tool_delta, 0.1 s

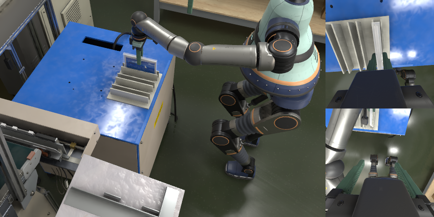R 142 759 1060, 0 100 0, 28 0 96, 80. L -65 1068 1053, -1 100 0, 28 0 96, 14. Camera 1172, 3 81 59, 100 -4 0

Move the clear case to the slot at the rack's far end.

R500500500 L500500500500500500497
